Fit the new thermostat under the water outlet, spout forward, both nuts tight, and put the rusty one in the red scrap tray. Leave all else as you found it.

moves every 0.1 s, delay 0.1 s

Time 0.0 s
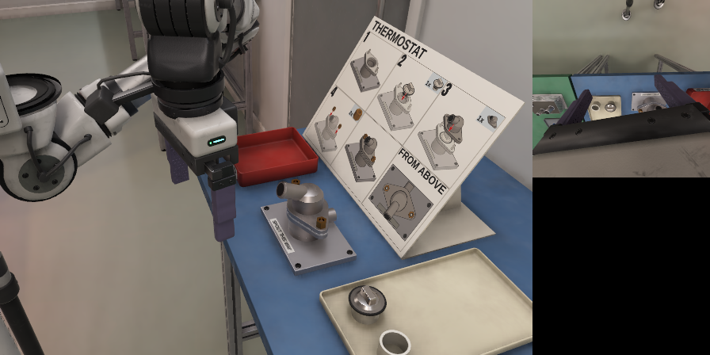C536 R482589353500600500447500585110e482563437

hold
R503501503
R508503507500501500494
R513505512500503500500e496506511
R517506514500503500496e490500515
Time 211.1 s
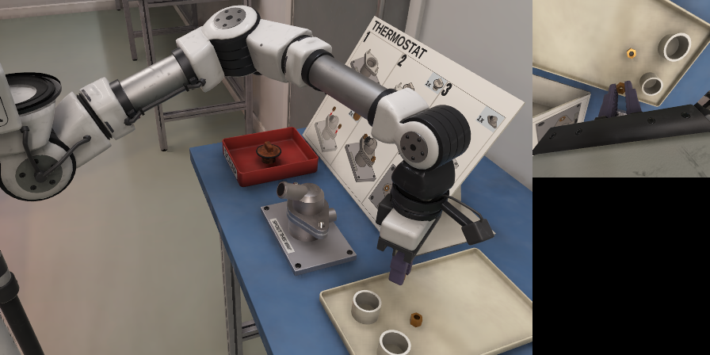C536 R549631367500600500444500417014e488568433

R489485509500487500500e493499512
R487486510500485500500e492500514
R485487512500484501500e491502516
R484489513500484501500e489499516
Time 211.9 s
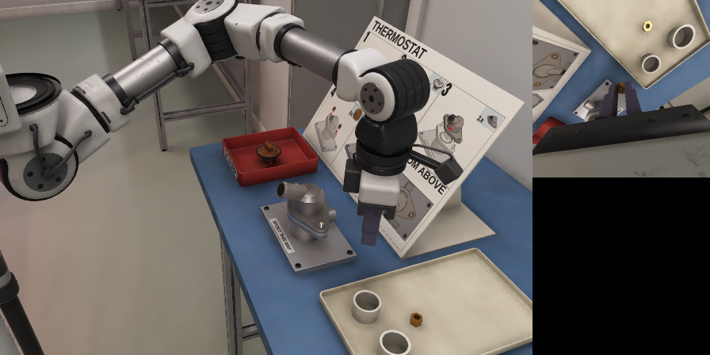C536 R538621376501600500484500401014e480567444

R484496513500485501500e489504516
R484497513500486500500
R484498513500487500500
R485498512500487500500
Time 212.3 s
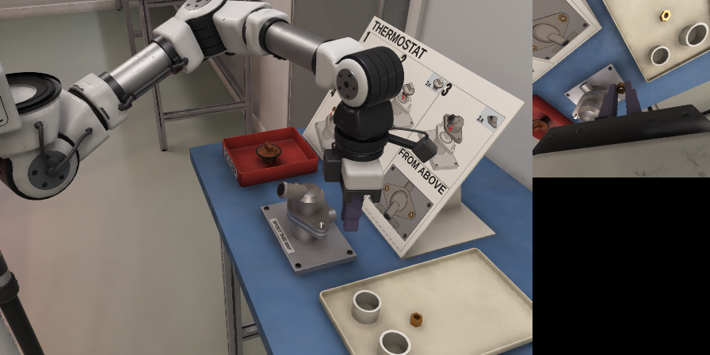C536 R530619382501600500508500400014e473567452

R487499511500488501500
R489499510500489501500
R490499509500490500500e492505510
R491501507500491500500e495511510
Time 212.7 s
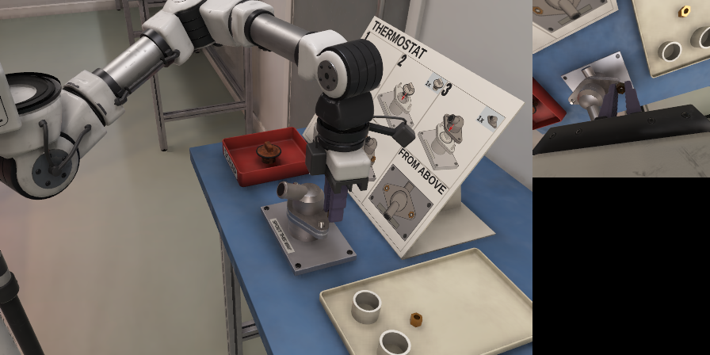C536 R525619386500600500523500403014e469565455

R493505506500493500500e497512508
R495508505500494500500e498508505
R496509503500495500500
R498507501
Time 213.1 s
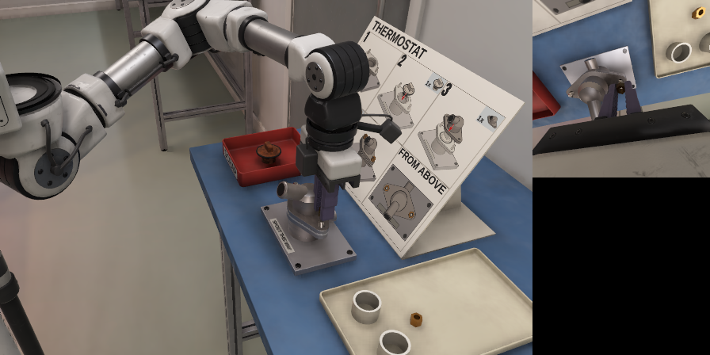C536 R522621388501600500533500406014e467570459

hold
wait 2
R500501500
R501502500
R501503500
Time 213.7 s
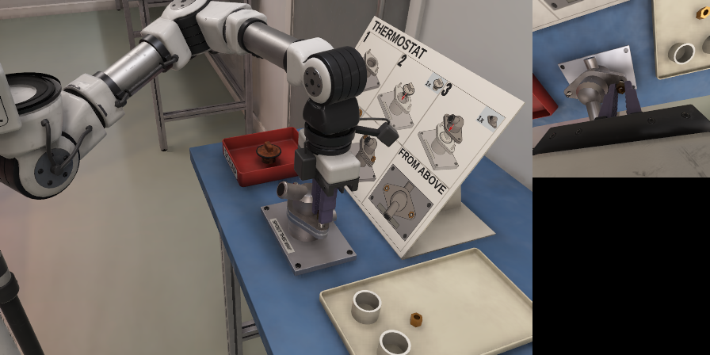C536 R522622388501600500534500406014e467570460

hold
R500501500
R500501500
hold
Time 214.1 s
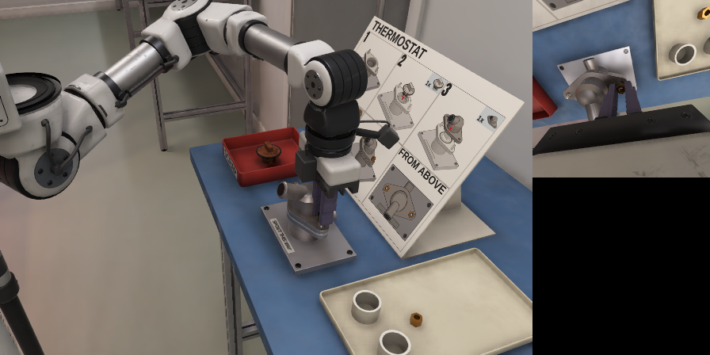C536 R522623388501600500534500406014e467571460

R500501500
R500501500
hold
hold
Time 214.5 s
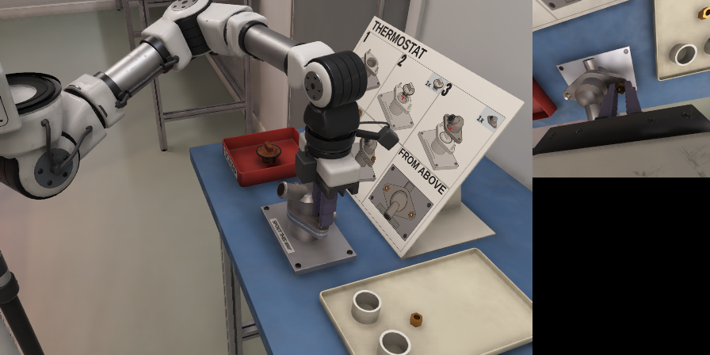C536 R523624388501600500534500406014e467571460

R500501500
hold
hold
R500501500
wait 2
R500501500
R500502500
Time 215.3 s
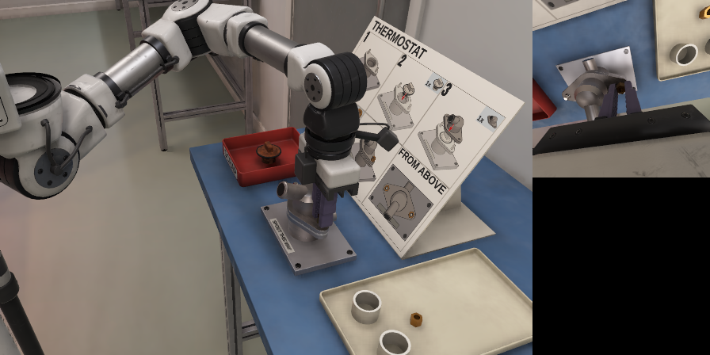C536 R522624388500600500534500406014e467571460

hold
R500501500
R500501500
hold
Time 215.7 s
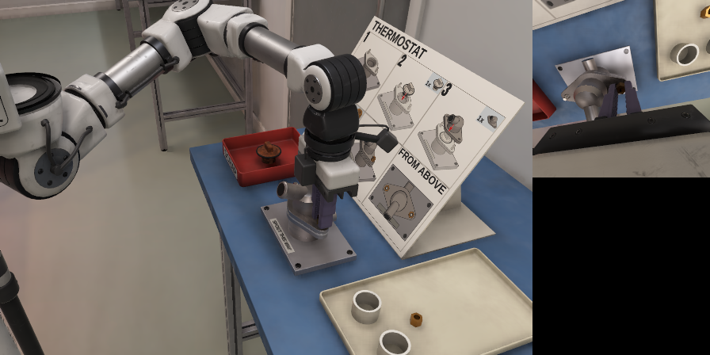C536 R522625388501600500534500406014e467571460

R501501500
hold
R500500500
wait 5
R501500500500500500504
hold
hold
hold
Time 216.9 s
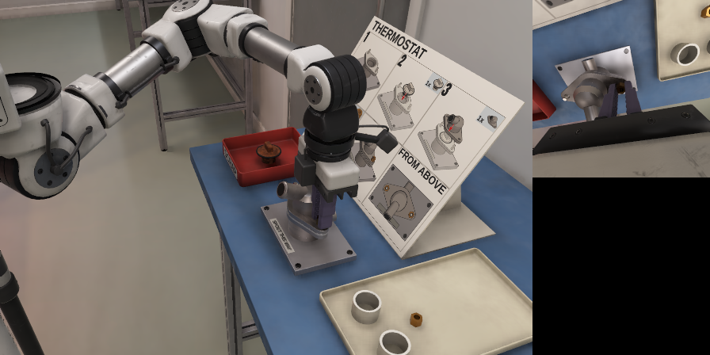C536 R522625388500600500534500406014e467571460

hold
R500500500
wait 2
R500500500500502500500
R500500500500508500500
R500500500500514500500
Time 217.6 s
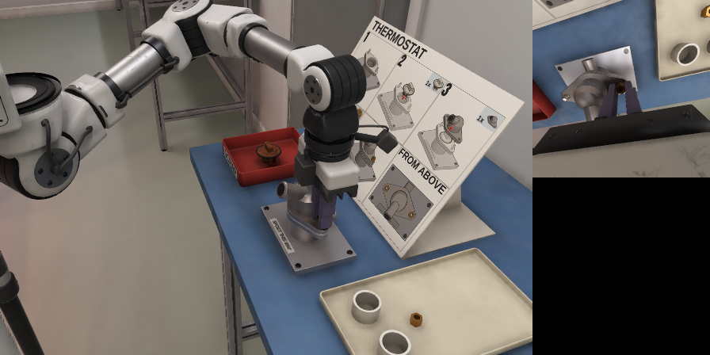C536 R522625388500600500533500406014e467571460

R500500500500516500500
R500500500500516500500
R500500500500516500500
R500500500500516500500
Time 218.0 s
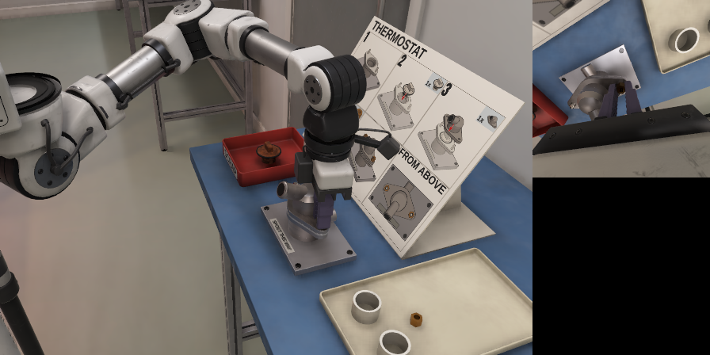C536 R522625388500600500509500400014e468574460

R500500500500516500500
R500500500500516500500
R500500500500515500500
R500500500500515500500
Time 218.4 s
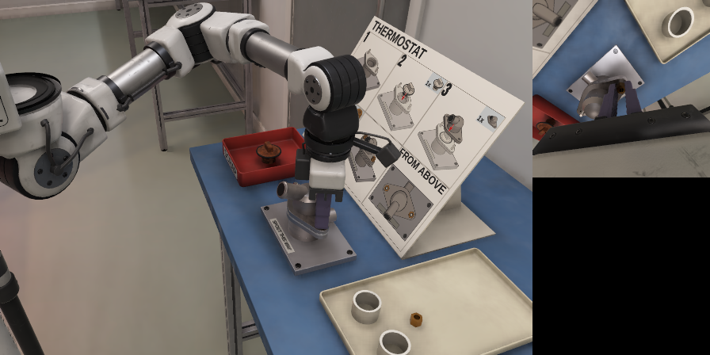C536 R522625388500600500488500401014e468575460

R500500500500516500500
R500500500500516500500
R500500500500516500500
R500500500500516500500
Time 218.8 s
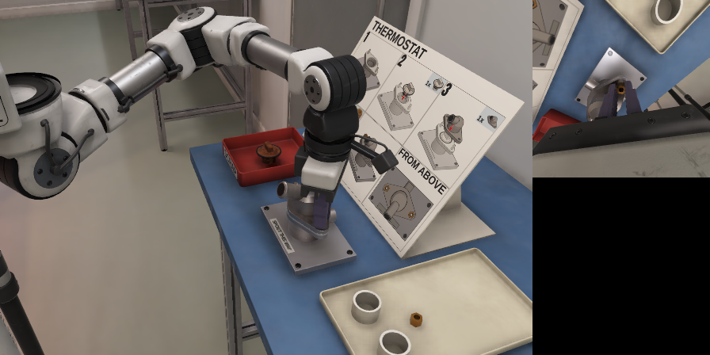C536 R522625388500600500466500406014e469577460

R500500500500515500500
R500500500500515500500
R500500500500516500500
R500500500500513500500
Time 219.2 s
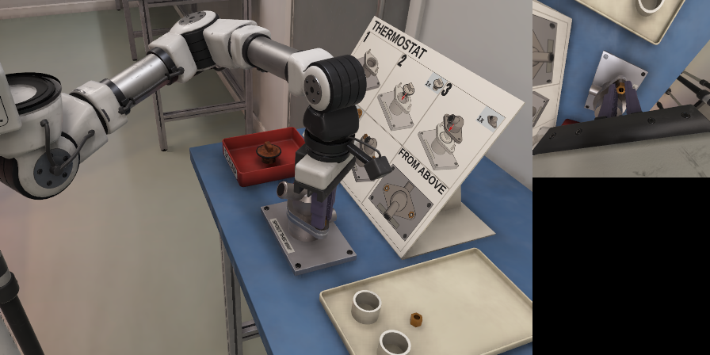C536 R522625388500600500445500416014e469578461

hold
R500500500500502500500
hold
hold
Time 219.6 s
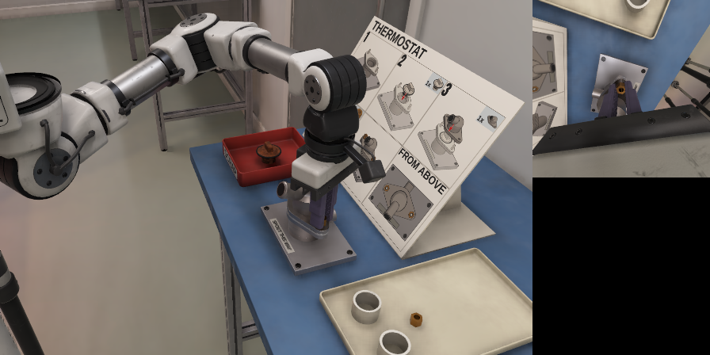C536 R522625388500600500436500423014e469579461

R500500500500507500500
R500500500500521500500
R500500500500533500500
R500500500500538500500
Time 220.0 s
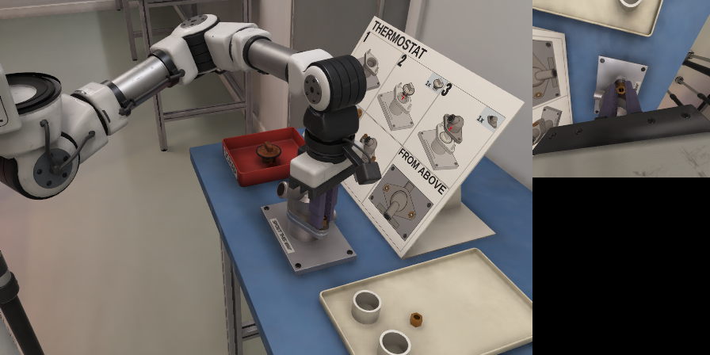C536 R522625388500600500422500438014e470581461

R500500500500539500500
R500500500500539500500
R500500500500538500500
R500500500500538500500
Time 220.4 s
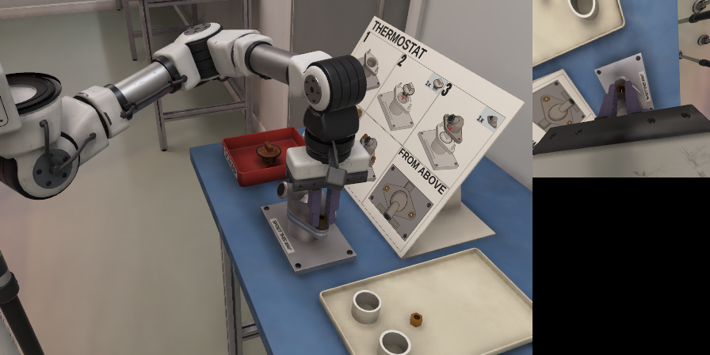C536 R522625388500600500401500483014e471584461

R500500500500538500500
R500500500500539500500
R500500500500539500500
R500500500500538500500
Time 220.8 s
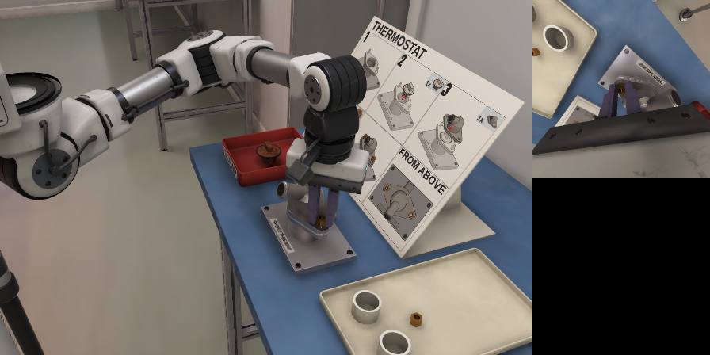C536 R522625388500600500411500545014e472588460

R500500500500538500500
R500500500500539500500
R500500500500539500500
R500500500500538500500
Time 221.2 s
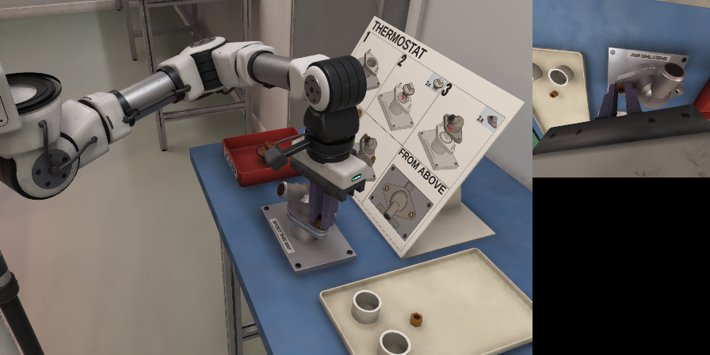C536 R522625388500600500443500582014e473590460

R500500500500538500500
R500500500500538500500
R500500500500539500500
R500500500500539500500
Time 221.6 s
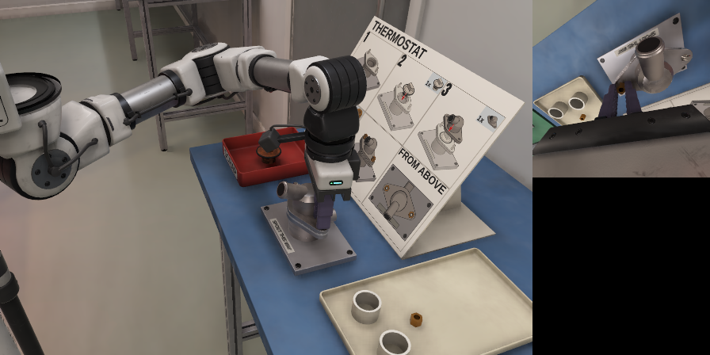C536 R522625388500600500495500600014e473593460

R500500500500538500500
R500500500500531500500
R500500500500517500500
hold
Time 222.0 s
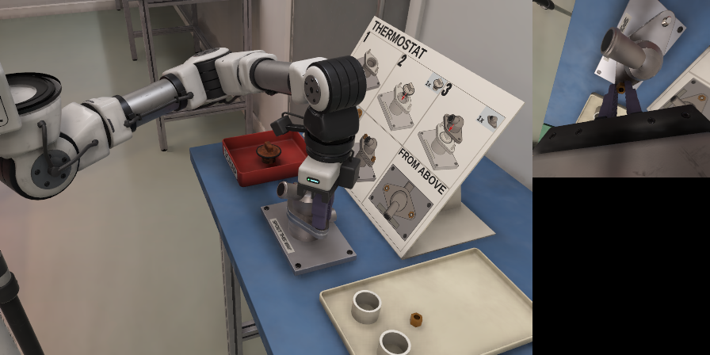C536 R522625388500600500546500589014e474595459

hold
R500500500500500500514
R500500500500500500509
hold
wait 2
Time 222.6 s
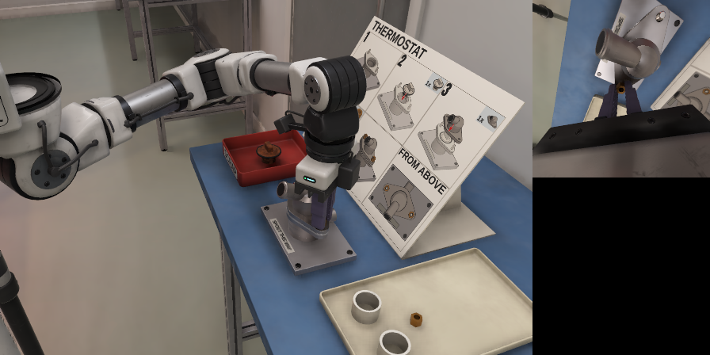C536 R522625388500600500550500586016e474595459

hold
hold
R500500500500489500500
R500500500500465500500
R500500500500446500500
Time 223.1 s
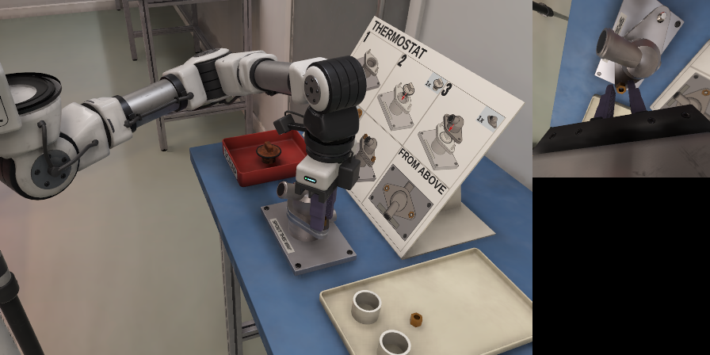C536 R522625388500600500545500589023e474594459

R500500500500440500500
R500500500500439500500
R500500500500439500500
R500500501500438500500
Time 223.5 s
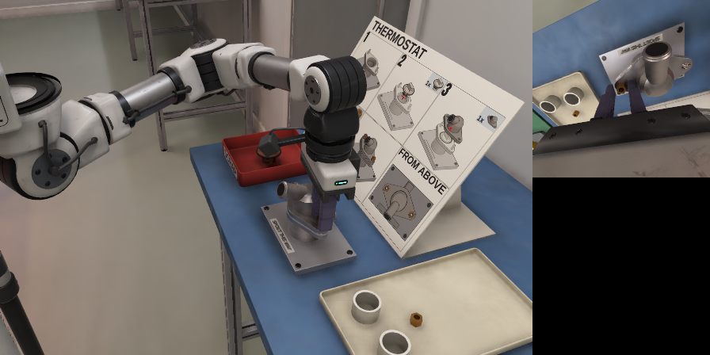C536 R522625388500600500465500594023e473590460

R500499500500438500500
R500500500500439500500
R500500500500439499500
R499500500500439499500
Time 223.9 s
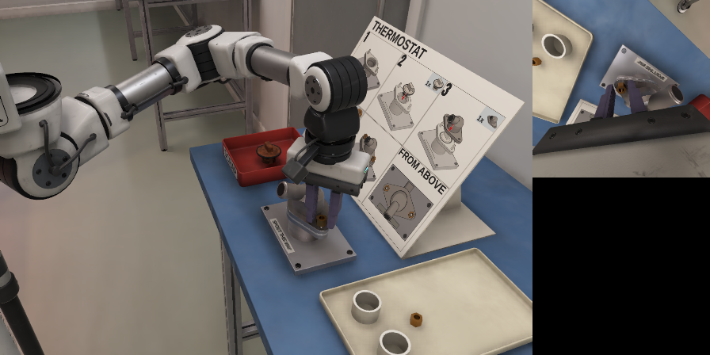C536 R522625388500600500405499531023e471584460

R500500500500438500500
R501500500500438500500
R500500500500439500500
R499500500500450499500
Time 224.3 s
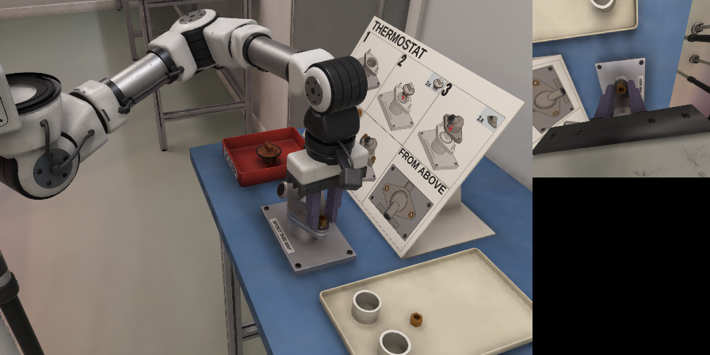C536 R522625388500600501417500445023e469577460

R499500500500473500500
hold
R501500500
hold
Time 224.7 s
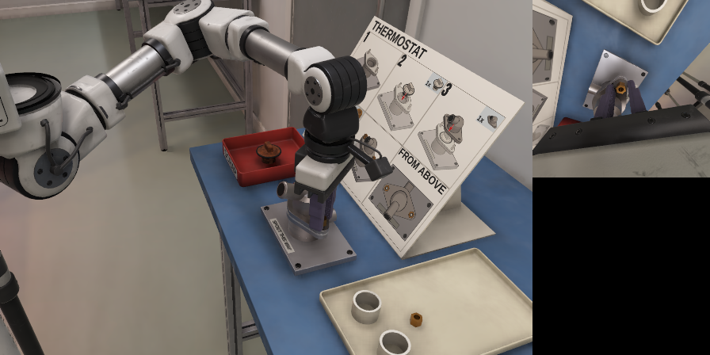C536 R522625388500600501450500413023e467572460

hold
R500500500500500500494
hold
hold
hold
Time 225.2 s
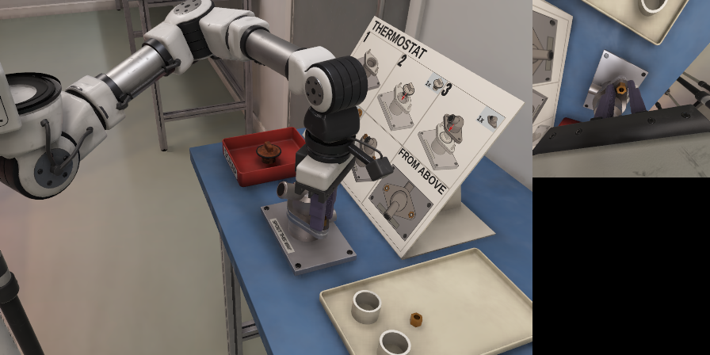C536 R522625389500600501450500413020e468573460

R500500500500500500494
hold
R500500500500500499495
hold
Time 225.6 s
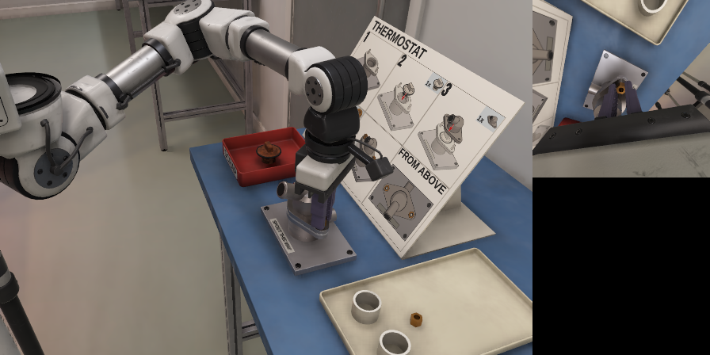C536 R522625388500600500450500413015e468573460

R500500500500500500495
hold
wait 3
R500500500500508500500
R500500500500523500500
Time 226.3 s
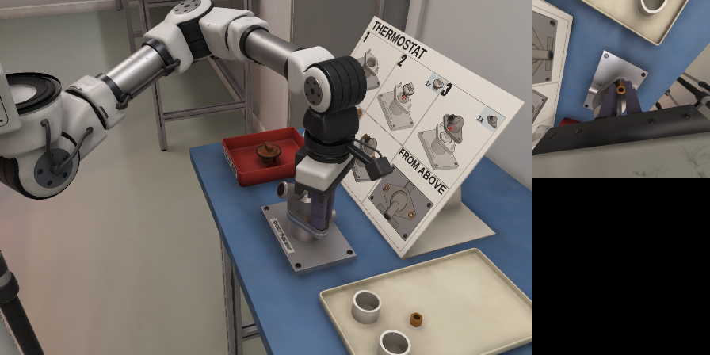C536 R522625388500600500449500414014e467573460

R500500500500536500500
R500500500500540500500
R500500500500541500500
R500500500500541500500
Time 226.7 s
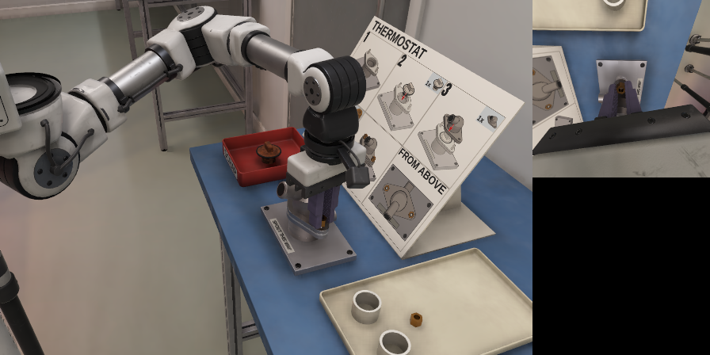C536 R522625388500600500414500450014e468576460

R500500500500541501500
R500500500500540501500
R500500500500540500500
R500500500500541500500
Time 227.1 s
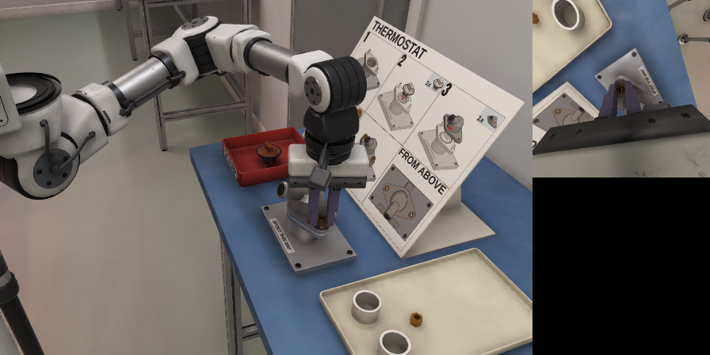C536 R522625388500600500400500507014e470581460

R500500500500541500500
R500500500500541500500
R500500500500541501500
R500500500500541501500
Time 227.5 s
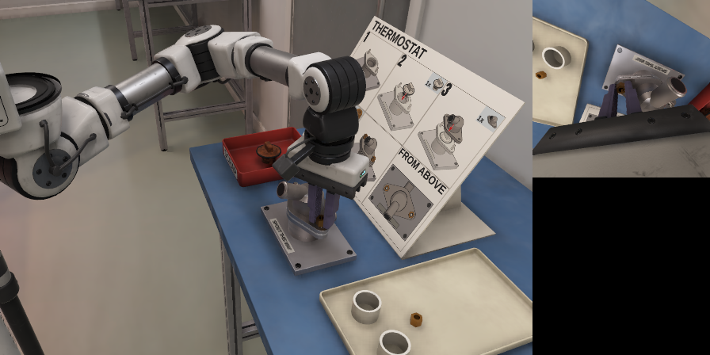C536 R522625388500600500422500562014e471585461

R500500500500540500500
R500500500500540500500
R500500500500541500500
R500500500500541500500
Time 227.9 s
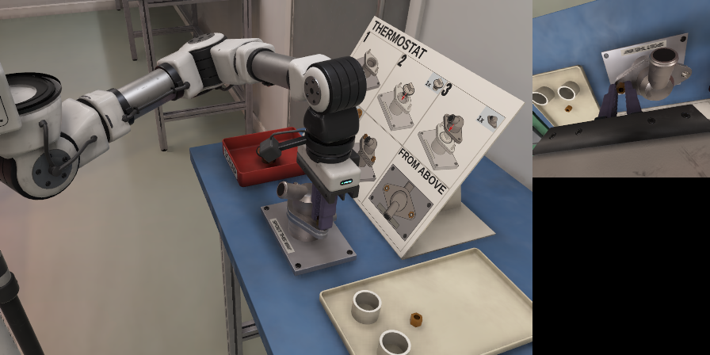C536 R522625388500600500477500597014e472589460

R500500500500541500500
R500500500500541500500
R500500500500541500500
R500500500500533500500
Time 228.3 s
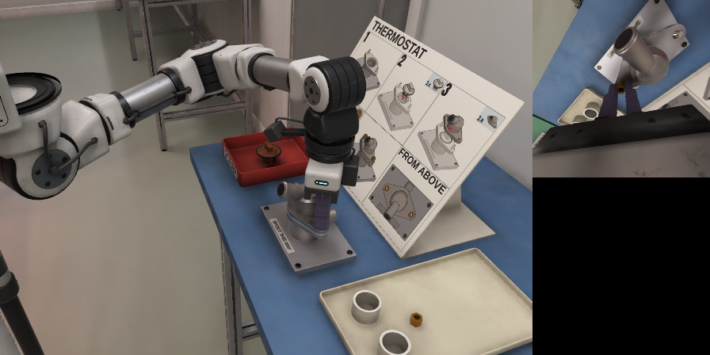C536 R522625388500600500529500596014e473591460

R500500500500517500500
R500500500500505500500
hold
hold
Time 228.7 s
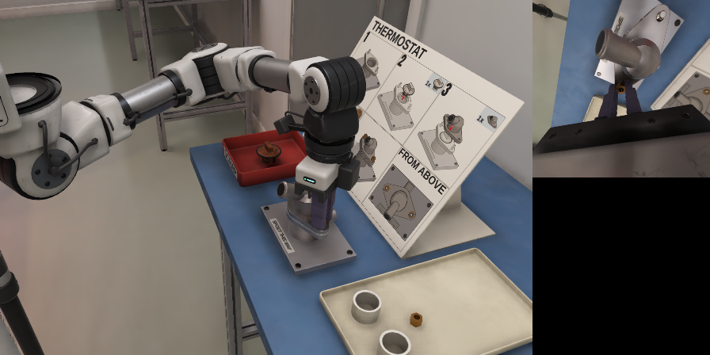C536 R522625388500600500550500586014e473592460

R500500500500500500515
R500500500500500500509
hold
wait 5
R500500500500489500500
